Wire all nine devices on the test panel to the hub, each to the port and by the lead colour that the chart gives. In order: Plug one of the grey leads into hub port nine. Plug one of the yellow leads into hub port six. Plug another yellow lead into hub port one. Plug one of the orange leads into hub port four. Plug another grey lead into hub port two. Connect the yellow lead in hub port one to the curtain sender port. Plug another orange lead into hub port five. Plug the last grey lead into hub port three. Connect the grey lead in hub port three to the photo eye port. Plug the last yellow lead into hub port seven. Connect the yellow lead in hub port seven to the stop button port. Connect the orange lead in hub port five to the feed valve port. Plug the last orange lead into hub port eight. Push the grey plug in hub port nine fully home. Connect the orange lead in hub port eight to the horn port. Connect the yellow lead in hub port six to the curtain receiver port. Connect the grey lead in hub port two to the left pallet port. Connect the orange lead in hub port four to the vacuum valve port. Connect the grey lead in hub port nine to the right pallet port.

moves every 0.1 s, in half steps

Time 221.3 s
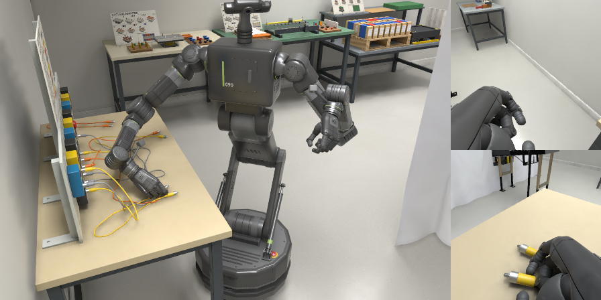C529 R433723569541583537567500426012t517528607i518566608m506543574r490540566l478539559e404668641 L568664540445583490483501599011t517472606i518433608m506457574r490460566l479461560e617683614

Rt500505500i500495500
Ri500497500
Ri500501499
hold
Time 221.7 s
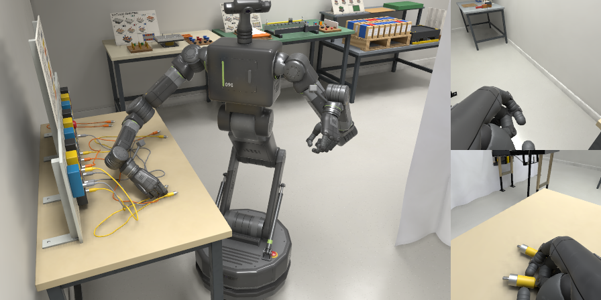C529 R433723569541584537567500426006t517532607i518564608m506543573r490540566l478539559e404668641 L568664540445583490483501599011t517472606i518433608m506457574r490460566l479461560e617683614

Rt500502500
R500504503
Rt500502499
Rt500502499
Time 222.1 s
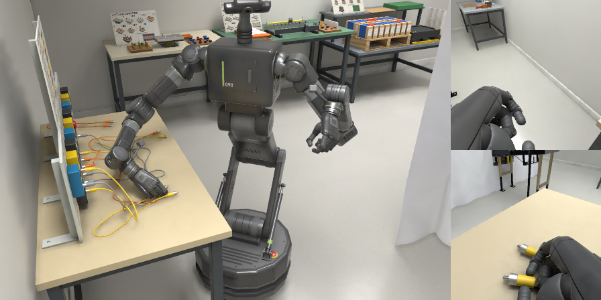C529 R433723569541584537567500426004t517534607i518565607m506543574r490540566l478539559e404668642 L568664540445583490483501599011t517472606i518433608m506457574r490460566l479461560e617683614

Rt500502500
hold
hold
Rt500499500
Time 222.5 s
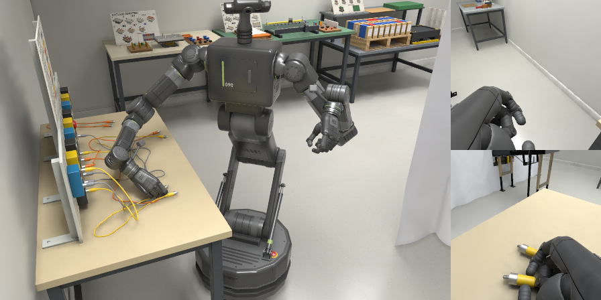C529 R433723569541584537567500426003t517536607i518565607m506543574r490540566l478539559e404668642 L568664540445583490483501599011t517472606i518433608m506457574r490460566l479461560e617683614

Rt501500498i501496499m500501500r500500499
Rt501506495i502491496m500500498r500500497l501501498
Rt502513492i503486493m500500497
Rt501514493i502486493m500500497r500500497l501500497
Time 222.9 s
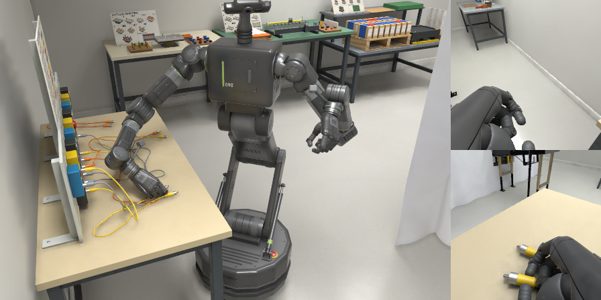C529 R433723569541583537567500426001t518537605i519562606m506543572r490540564l479540558e404668641 L568664540445583490483501599011t517472606i518433608m506457574r490460566l479461560e617683614

Rt501514493m500500497r500500497l500500498
Rt501514492i502486493m500500497l500500498
Rm500500497r500500497l500500498
Rt501514491m500500497l500501498
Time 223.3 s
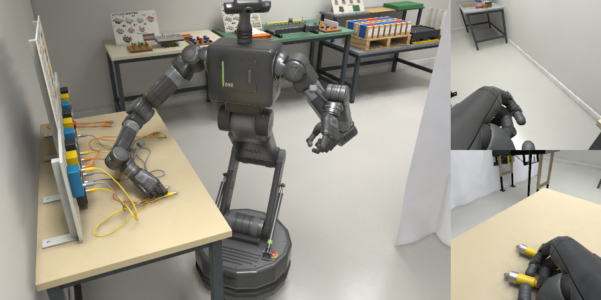C529 R433723569541583537567500426000t518538605i518562607m506543568r490540561l479540555e404668641 L568664540445583490483501599011t517472606i518433608m506457574r490460566l479461560e617683614

R500500503
R500482503i503485492m500500497r500501497l500501498
R502458503500502500500e481482511
R504422502500510500500t501513492i503487493m500501498l500501498e467472526
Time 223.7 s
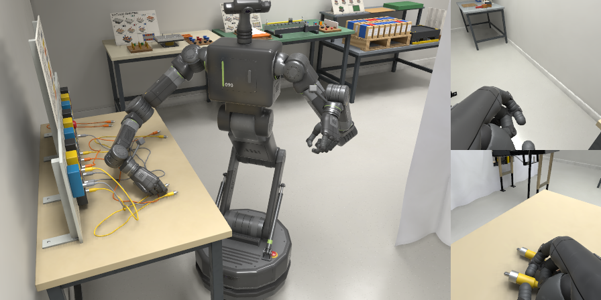C529 R433720569541583537567500425000t518538605i518561607m506543564r490541557l478541553e402667643 L568664540445583490484501599011t517472606i518433608m506457574r490460566l479461560e617683614

R504400505500520500500t501508496i502491496m500501498r500501499l500501498
R498394514500534500500t500505497i501493497
R489398523498546501500m500501499r499501499
R478416528500554500500t500506496r499501499
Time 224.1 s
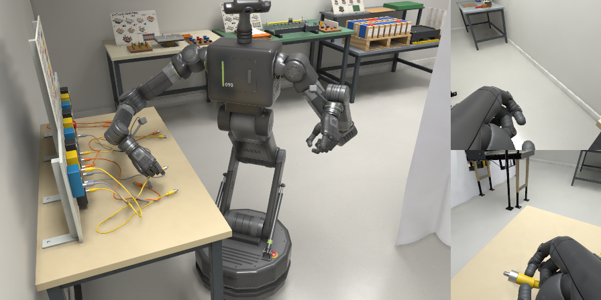C529 R433699571547584527548501413001t518537606i519561607m506545562r490542556l478542551e393660655 L568664540445583490484501599011t517472606i518433608m506457574r490460566l479461560e617683614

R467434529500556500500t500506497r499502499
R458454531500556500500t500507497
R454466531498556501500t500506497r500501500
R452476533498556501500
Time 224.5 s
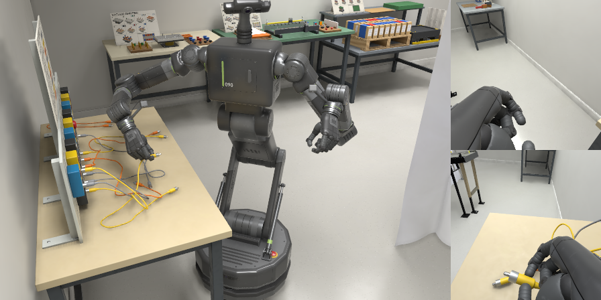C529 R425689576553585505510500400001t518537606i518561607m506545562r490543556l478542551e386649675 L568664540445583490484501599011t517472606i518433608m506457574r490460566l479461560e617683614

R449482532500556500500
R448488533500556500500
R446492534501556502500
R448496533501556502500
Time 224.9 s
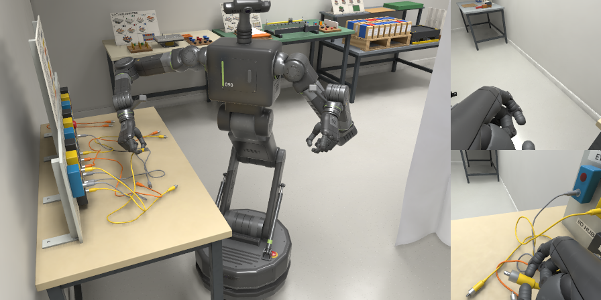C529 R414686583550585484470500405001t518537606i518561607m506545562r490543556l478542551e384635690 L568664540445583490484501599011t517472606i518433608m506457574r490460566l479461560e617683614

R449498532501556502500
R451502531501556502500
R451502531501558502500
R449504532500558500500t501507496
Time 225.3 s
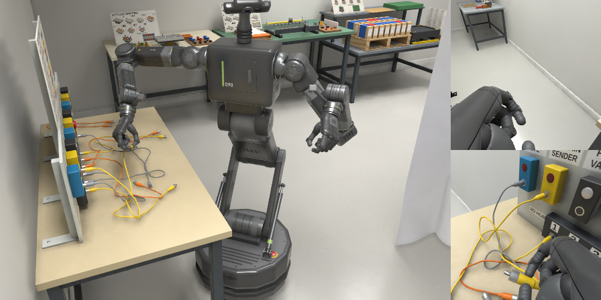C529 R403686589539586467435500424001t518537606i518561607m506545562r490543556l478542551e385622697 L568664540445583490483501599011t517472606i518433608m506457574r490460566l479461560e617683614

R449504532500558500500t501506497
R449506532501558502500
R450508534501558502500t501507496
R452508533503556500500t500509495i501491495
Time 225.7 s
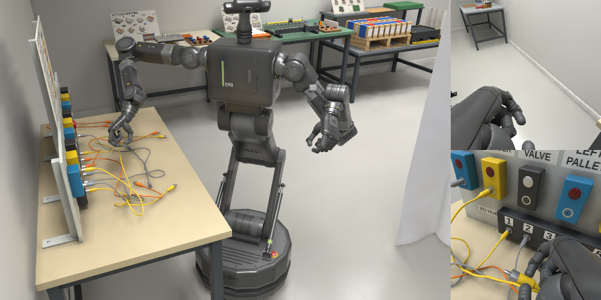C529 R392688595522586454410499456001t518537606i518561607m506545562r490543556l478542551e385617699 L568664540445583490483501599011t517472606i518433608m506457574r490460566l479461560e617683614

R453510534503556500500t500507496i501492496
R456512535503558500500t501508496i502491496
R456514535503558500500t501510495i502490495
R456514535503556500500t501512493i502488493
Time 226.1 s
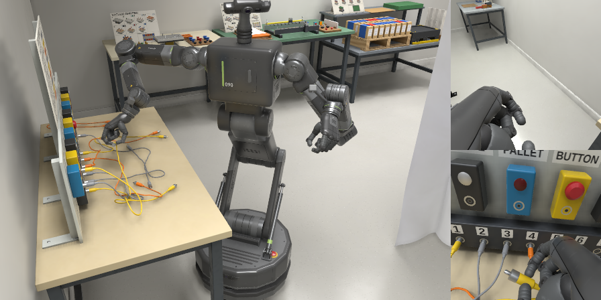C529 R382690603502587450400500495001t518537606i519561608m506545562r490543556l478542551e385621698 L568664540445583490483501599011t517472606i518433608m506457574r490460566l479461560e617683614

R457516536503556500500t501514492i502487492
R460516537503556500500t501513493i502488493
R463518537503558500500t501514492i503487493
R464518539502556499500t501515490i503485491
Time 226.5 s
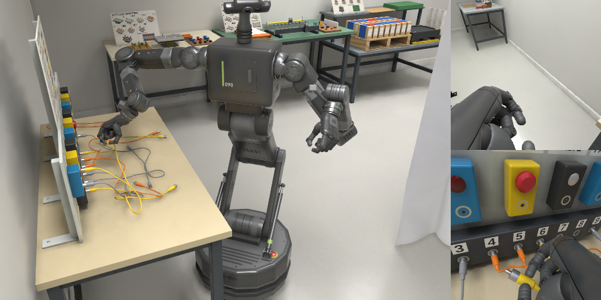C529 R373693611483587454406500535001t518537606i518561607m506545562r490543556l478542551e385629695 L568663540445583490483501599011t517472606i518433608m506457574r490460566l479461560e617683614

R464518539503556498500
R465518540503556498500t501511494i500489494e499530478
R467520539503556500500t500508495i497492495
R466522545503556500500t501510494i498490494
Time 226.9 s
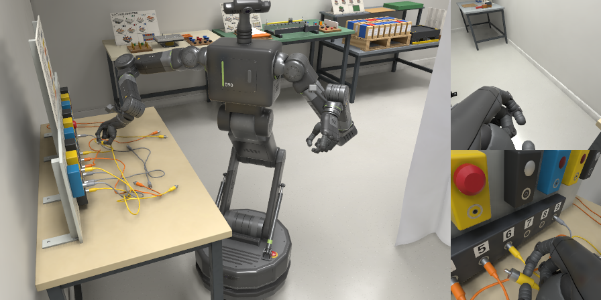C529 R365697620467588465427500568001t518537606i520561608m506545562r490543556l478542551e385635691 L568664540445583490483501599011t517472606i518433608m506457574r490460566l479461560e617683614

R465528550503556498500t502509495i500491495
R460530557502552499500t501507496i501493496
R458532561502546499500t501509495i501492496e510528510
R450536564502538499500t501511494i502490495e513528521
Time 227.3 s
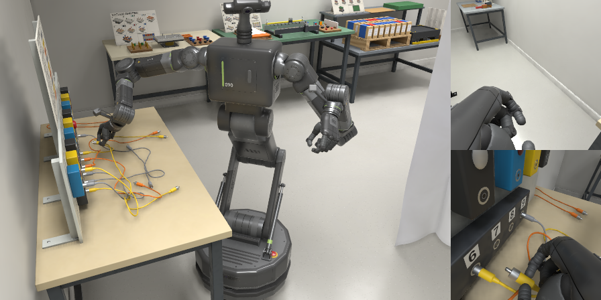C529 R356704632458589480457500590001t518537606i518561607m506545562r490543556l478542551e385640691 L568663540445583490484501599011t517472606i518433608m506457574r490460566l479461560e617683614

R444542566502528499500t501507497i501494497e510514525
R443534547500516500500e505504514
R448522521t501508496i501493496
R467510502t501510494i502491495
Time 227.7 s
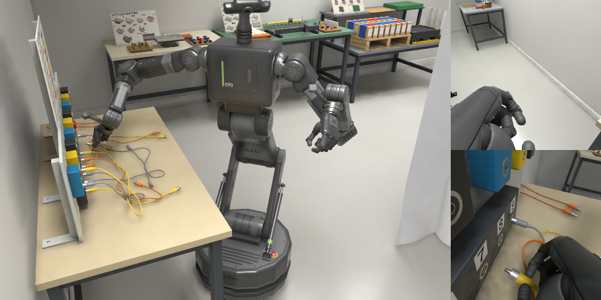C529 R344711642457589486470500595001t518537606i518561607m506545562r490543556l478542551e387642694 L567663540445583490484501599011t517472606i518433608m506457574r490460566l479461560e617683614

Rt500509495i501492496
R500500497t500506496i500494497
hold
Ri501494497
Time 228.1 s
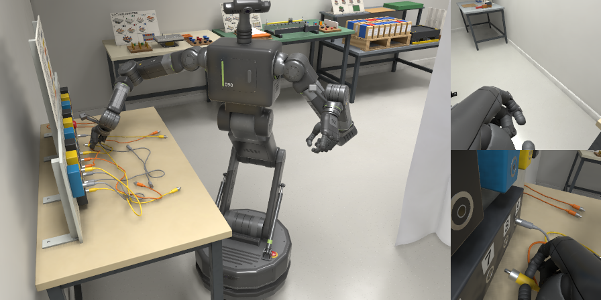C529 R343712642457589486470500595001t518537606i518561607m506545562r490543556l478542551e387643694 L568664540445583490483501599011t517472606i518433608m506457574r490460566l479461560e617683614

R499498498
hold
hold
hold
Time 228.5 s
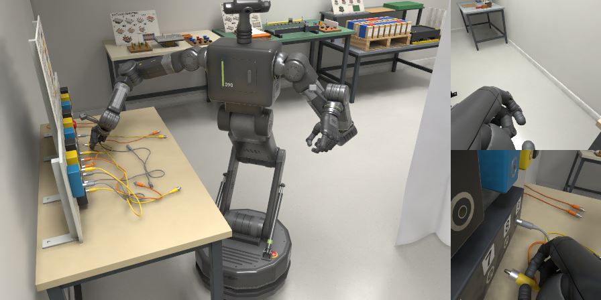C529 R343712642457589486470500595001t518537606i518561607m506545562r490543556l478542551e387643694 L567663540445583490483501599011t517472606i518433608m506457574r490460566l479461560e617683614

hold
hold
hold
hold
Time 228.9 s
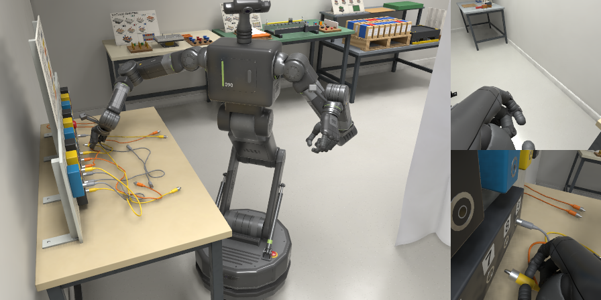C529 R343712642457589486470500595001t518537606i518561607m506545562r490543556l478542551e387643694 L568663540445583490483501599011t517472606i518433608m506457574r490460566l479461560e617683614

hold
hold
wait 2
R499500496503494498500
R495500494504488495500
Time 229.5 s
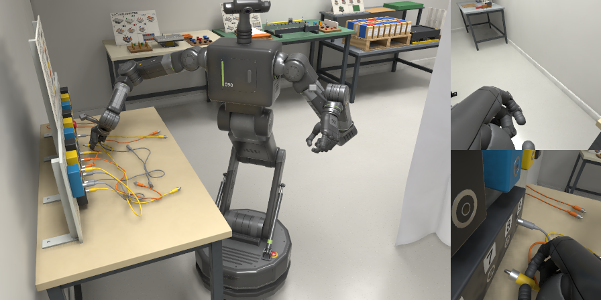C529 R342712641458590486467499594001t518537606i518561607m506545562r490543556l478542551e387643694 L568663540445583490483501599011t517472606i518433608m506457574r490460566l479461560e617683614

R493500490504484492500
R490500490502484493500
R491500491501488494500
R492498493502494496500
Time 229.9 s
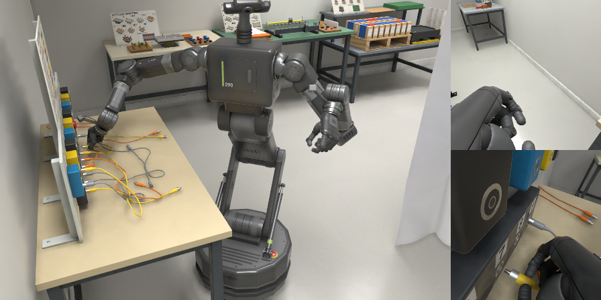C529 R341712640464592484458500591001t518537606i518561607m506545562r490543556l478542551e387642694 L567663540445583490483501599011t517472606i518433608m506457574r490460566l479461560e617683614

R496498495502496499500
hold
hold
hold
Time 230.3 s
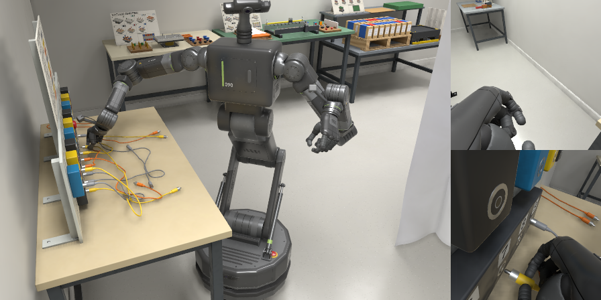C529 R341712639464592484457499590001t518537606i518561607m506545562r490543556l478542551e387642694 L568663540445583490483501599011t517472606i518433608m506457574r490460566l479461560e617683614

hold
hold
R500498497
hold
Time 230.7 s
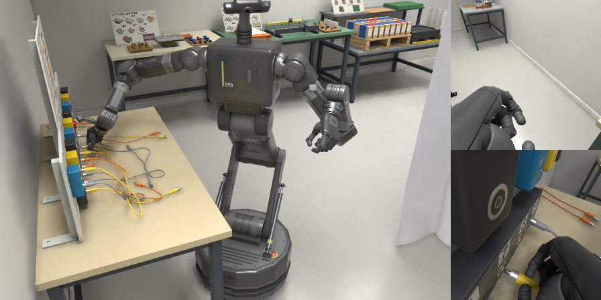C529 R341712639464592484457499590001t518537606i518561607m506545562r490543556l478542551e387642694 L567663540445583490483501599011t517472606i518433608m506457574r490460566l479461560e617683614

hold
R500498497498502501500
R499498496500502503500
R496498495500502503500
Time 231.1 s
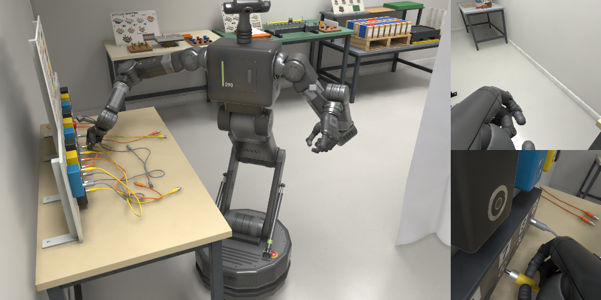C529 R340712639463591484458499591001t518537606i518561607m506545562r490543556l478542551e387642694 L568663540445583490483501599011t517472606i518433608m506457574r490460566l479461560e617683614

R495500496
R495500496
hold
R498498497
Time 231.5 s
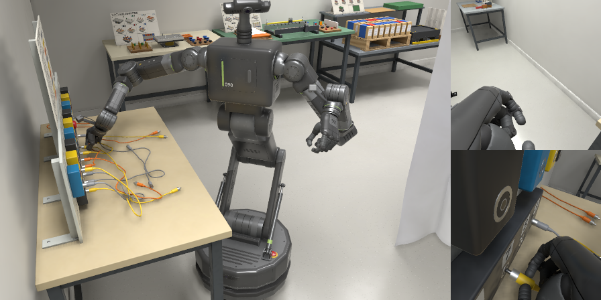C529 R339712639463591484459499591001t518537605i518561607m506545562r490543556l478542551e387643693 L567663540445583490483501599011t517472606i518433608m506457574r490460566l479461560e617683614

R495496496t500508496i502492496
Rt500506497i501494496
R496496495t500508497i501492496
R496494495t501510495i502491495
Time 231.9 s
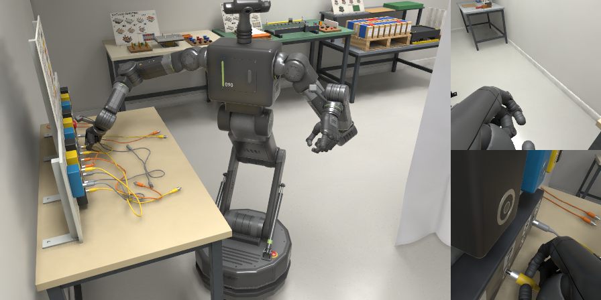C529 R339712638463591484459499591001t517537605i518561607m506545562r490543556l478542551e387643693 L568663540445583490484501599011t517472606i518433608m506457574r490460566l479461560e617683614

R495494496500502503500t501511494i502489494
R494492495499506506500t502513493i503487493
R494494495498510507500t502514492i503486492
R492494493496510508500t502515491i503485491
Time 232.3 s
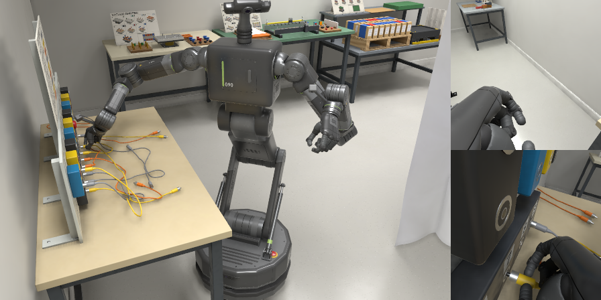C529 R338711638459590485463499593001t516538605i520561608m506545562r490543556l478542551e387644692 L568663540445583490484501599011t517472606i518433608m506457574r490460566l479461560e617683614

R491496491496510508500
R491496491496510508500
R491498494498510507500
R489498495498508507500
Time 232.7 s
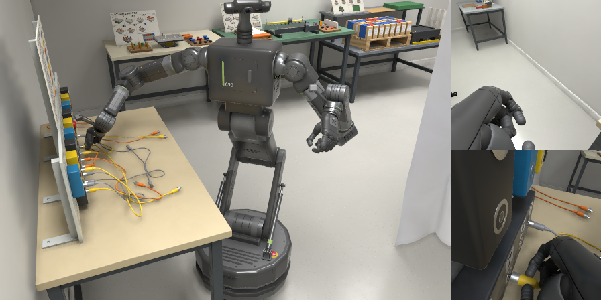C529 R338711638454588485469500595000t515538605i518561608m506545562r490543556l478542551e388647691 L568664540445583490483501599011t517472606i518433608m506457574r490460566l479461560e617683614

R488498494498506507500
hold
R486496495t505514492
hold
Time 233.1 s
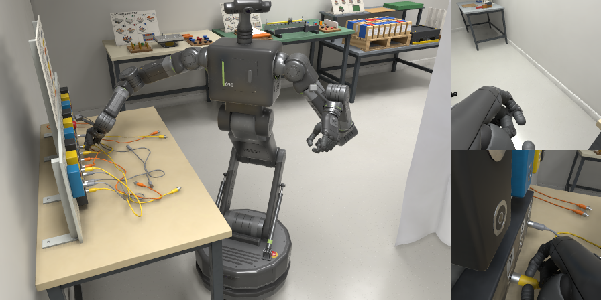C529 R337711637452586486472500596000t515538605i518561608m506545562r490543556l478542551e388649690 L568664540445583490483501599011t517472606i518433608m506457574r490460566l479461560e617683614

R486498495
hold
hold
hold
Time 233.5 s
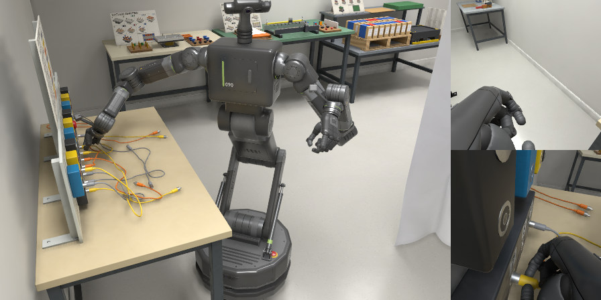C529 R336711637452586486472500596000t515538605i518561608m506545562r490543556l478542551e388649690 L568664540445583490483501599011t517472606i518433608m506457574r490460566l479461560e617683614

hold
hold
hold
hold
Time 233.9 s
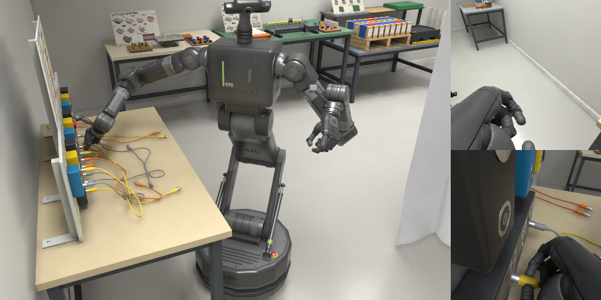C529 R336711637452586486472500596000t515538605i518561608m506545562r490543556l478542551e388649690 L568664540445583490483501599011t517472606i518433608m506457574r490460566l479461560e617683614

hold
hold
hold
hold
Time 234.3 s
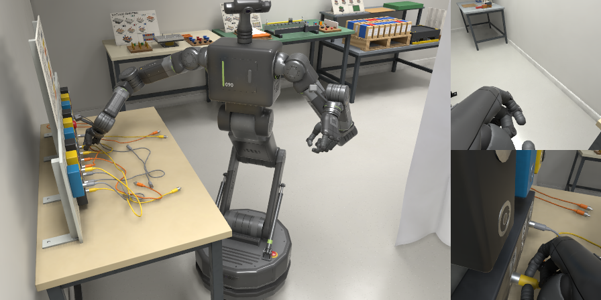C529 R336711637452586486472500596000t515538605i518561608m506545562r490543556l478542551e388649690 L568664540445583490483501599011t517472606i518433608m506457574r490460566l479461560e617683614

Rt506514492
hold
hold
hold
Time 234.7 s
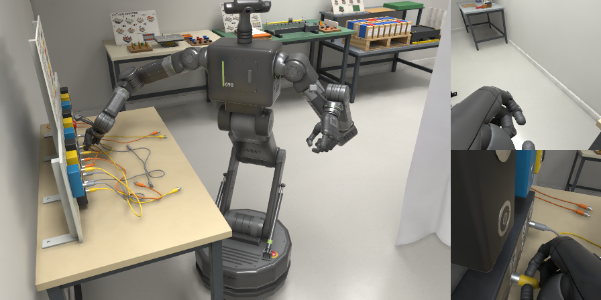C529 R336711637452586486471500596000t515538605i518561608m506545562r490543556l478542551e388649690 L568664540445583490483501599011t517472606i518433608m506457574r490460566l479461560e617683614

hold
hold
hold
hold
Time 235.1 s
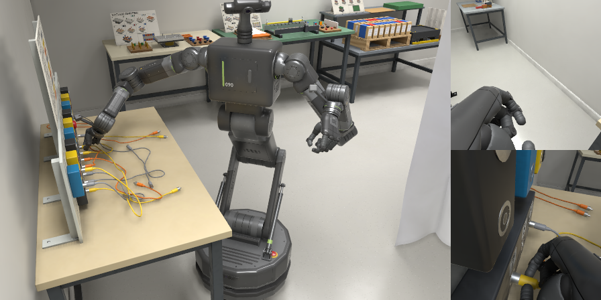C529 R336711637452586486471500596000t515538605i518561608m506545562r490543556l478542551e388649690 L568664540445583490483501599011t517472606i518433608m506457574r490460566l479461560e617683614

hold
hold
hold
hold
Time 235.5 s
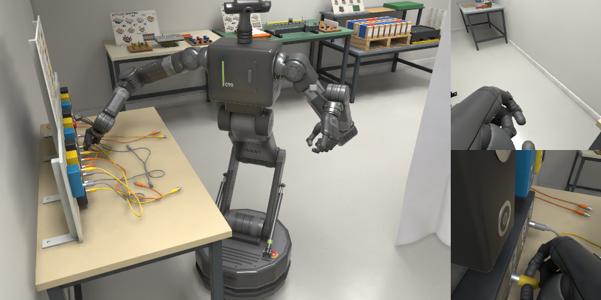C529 R336711637452586486471500596000t515538605i518561608m506545562r490543556l478542551e388649690 L568664540445583490483501599011t517472606i518433608m506457574r490460566l479461560e617683614

hold
hold
hold
Rt506514493i503485490
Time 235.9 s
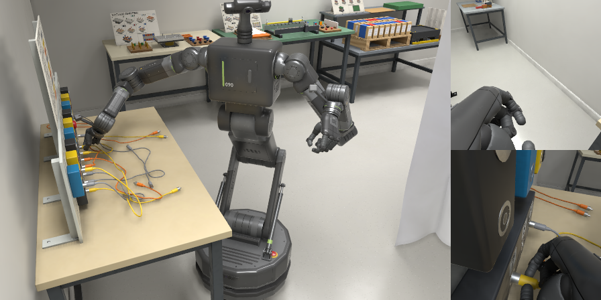C529 R336711637452586486471500596000t516538605i518561608m506545562r490543556l478542551e388649690 L568664540445583490483501599011t517472606i518433608m506457574r490460566l479461560e617683614

hold
hold
Ri498483488
R490494493
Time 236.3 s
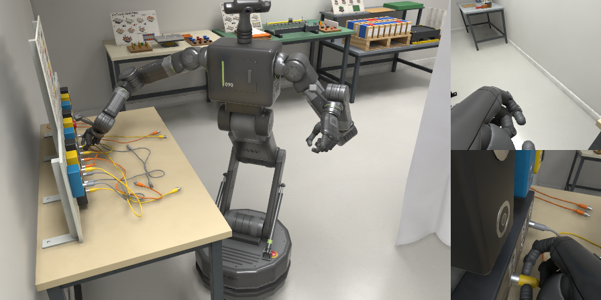C529 R336711637452586486472500596001t516538606i521561608m506545562r490543556l478542551e388649690 L568663540445583490484501599011t517472606i518433608m506457574r490460566l479461560e617683614

R494496495 L502504499500502500500
R500496497500500500500t507515492i501485490 L516516505500506500500
R506496498 L531532512500516500500
R510498500 L539544519500534500500
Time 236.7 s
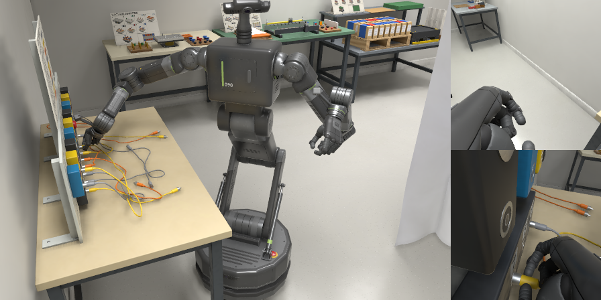C529 R336711637452586486472500596001t518538606i520561608m506545562r490543556l478542551e388649690 L571668542444583494492501600011t517472606i518433608m506457574r490460566l479461560e616685619

R510496500t504511494i500488493 L541548522500546500500
R506496498t500503498i500496498 L538544522500542500500
R503496498t497499500i500501500 L531538519501528502500
Rt498498500i501502500 L519522513500514500500
